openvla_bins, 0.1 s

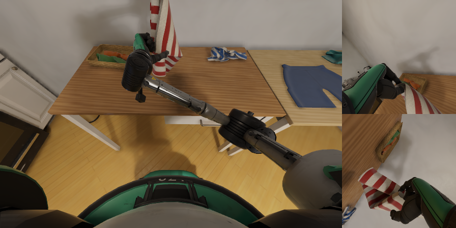R -45 -242 430, 63 -52 57, -76 -55 35, 34, tips 15 13 124, 15 80 125, 6 44 74, -10 40 66, -21 39 60. L -39 -381 325, -17 12 98, 64 77 2, 0, tips 14 -38 125, 17 -54 126, 6 -45 63, -10 -43 56, -22 -42 51. Base. Head 0 52. Camera 1307, 0 -53 -85

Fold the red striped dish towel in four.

128 128 128 128 128 128 90 128 128 128 128 128 128 128 128 128 128 128 128 128 128 128 128 128 128 128 128 128 0 128 128 128 128 128 128 128 128 128 128 128 128 128 128 128 128 128 128 128 128
